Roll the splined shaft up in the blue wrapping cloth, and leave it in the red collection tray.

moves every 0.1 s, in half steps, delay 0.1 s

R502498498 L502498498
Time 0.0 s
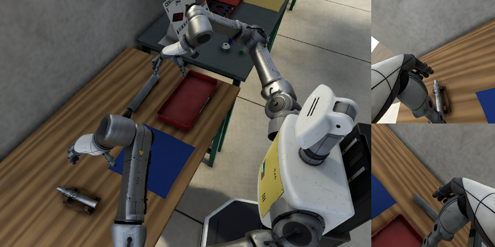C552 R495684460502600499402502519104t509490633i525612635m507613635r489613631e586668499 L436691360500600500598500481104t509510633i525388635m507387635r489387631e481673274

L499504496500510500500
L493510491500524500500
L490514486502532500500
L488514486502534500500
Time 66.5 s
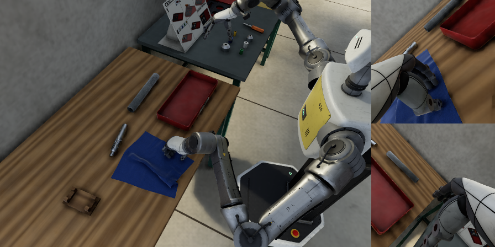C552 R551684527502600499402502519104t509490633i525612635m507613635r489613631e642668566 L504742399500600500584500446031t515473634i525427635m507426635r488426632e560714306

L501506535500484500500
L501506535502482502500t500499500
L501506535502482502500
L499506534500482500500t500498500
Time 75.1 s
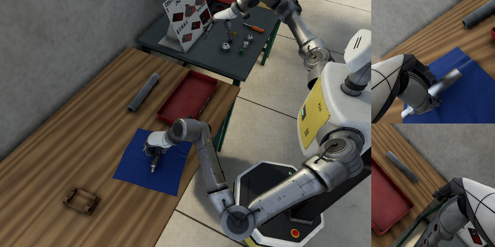C552 R551684527502600499402502519104t509490633i525612635m507613635r489613631e643668566 L484733395500600500597500475021t516467634i524430635m506430635r488430632e552711316

Lt501467486r500506498
L502496498t501467486
L502508498t501467486
L502520500t501467486
L504524501t500467486
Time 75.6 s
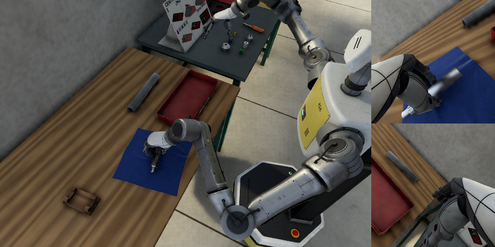C552 R551684527502600499402502519104t509490633i525612635m507613635r489613631e643668566 L484735396500600500597500475021t516467634i524430635m506430635r488431632e553712316

L506522499t500467486
L505520497t500467486m500510497
L503516496t500467486
Lt500467486
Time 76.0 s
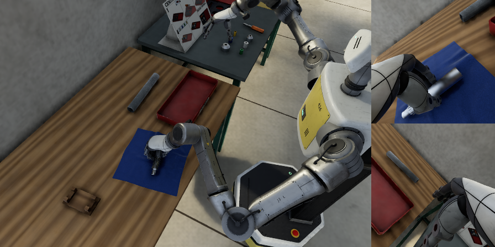C552 R551684527502600499402502519104t509490633i525612635m507613635r489613631e643668566 L484741396500600500597500475021t516467634i524430635m506430635r488431632e554715316

L502498498t500467486
Lt500467486i499519493r501505499
Lt500467486
Lt500467486
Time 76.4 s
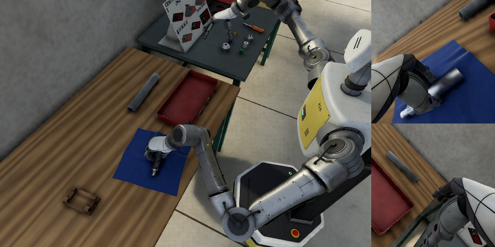C552 R551684527502600499402502519104t509490633i525612635m507613635r489613631e643668566 L484742396500600500597500475021t516467634i525430635m506430635r489431632e554715316

Lt500467486i498518493
L502498498t499483494i499509497m500505498r500503499
Lt500499500i499500500m500501500r499500500
L500496498t500501500i500499500m500499500r500499500
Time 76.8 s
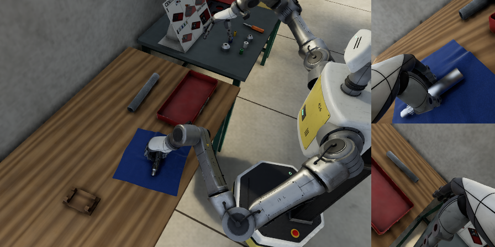C552 R551684527502600499402502519104t509490633i525612635m507613635r489613631e643668566 L485742396500600500597500475022t515468634i525430635m506430635r489431632e554716316

L500494498i500499500
Lt500499500i500499500m500499500r500498500
Lt500500499m500499500r500498500
L502484498t499504500i500496500m500495500r500495500
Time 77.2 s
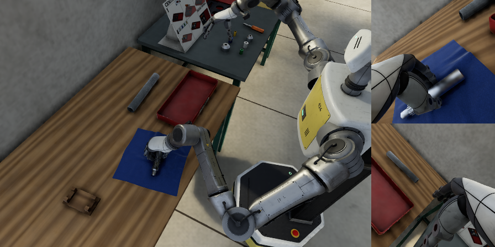C552 R551684527502600499402502519104t509490633i525612635m507613635r489613631e643668566 L484741396500600500597500475026t515471634i525428635m506429636r489429632e554715316

L505462497t499508500i500491500m500492500r500492500
L516454490500502500500t499509500r500492500
L533460483500504500500t499505500i500496500
L548476475500504500500t500501500
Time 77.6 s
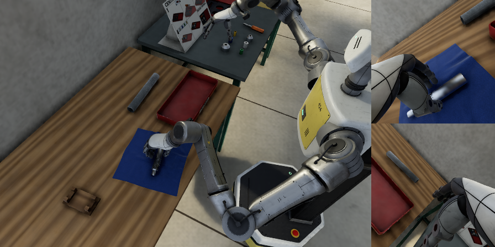C552 R551684527502600499402502519104t509490633i525612635m507613635r489613631e642668566 L487734395500600500597500474042t514478634i525420636m506421636r489421632e554712313

L559490471500504500500
L559504469500504500500e529504456
L549518473500504500500e530508460
L531530480
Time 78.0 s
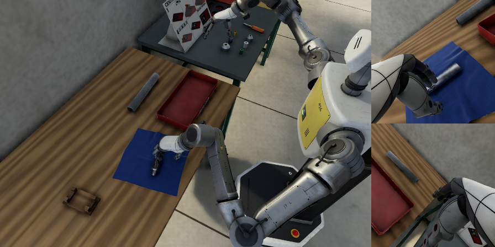C552 R551684527502600499402502519104t509490633i525612635m507613635r489613631e642668566 L498733388499600500596501471042t514478634i525420636m506421636r489419632e560713304

L514536490
L503538494500500498500
L500534498
L502522498
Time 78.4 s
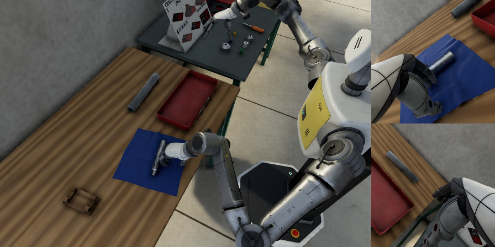C552 R551684527502600499402502519104t509490633i525612635m507613635r489613631e642668566 L501741387500600500596500470042t514478634i525420636m506421636r489419632e564717303

L504508499
L502506498m501499500
hold
Li500501500
L500506500t500497500i500504500m500504500r500504500
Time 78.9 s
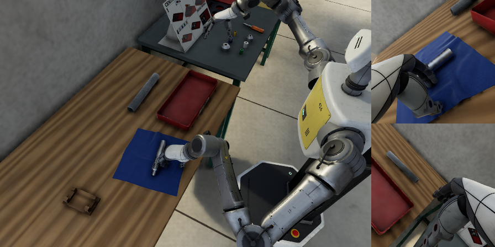C552 R551684527502600499402502519104t509490633i525612635m507613635r489613631e642668566 L501742387499600500596501471042t514478634i525420635m507420635r489419632e564718303

L498506500t501496500i500505500m500505500r500506500
L496506499i500505500m500505500
L496506501t501495500i500506500m500505500r500506500
L496506501i500506500m500505500r500506500
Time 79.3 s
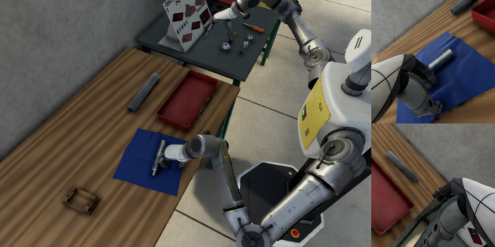C552 R551684527502600499402502519104t509490633i525612635m507613635r489613631e642668566 L500742387499600500596501470035t514476634i525425636m507426635r489426632e563717303

L494506501t501496500i500506500m500505500r500506500
L494506501t501495500i500506500m500505500r500506500
L496506501t501495500i500506500m500505500r500506500
L496506499t501495500i500506500m500505500r500506500
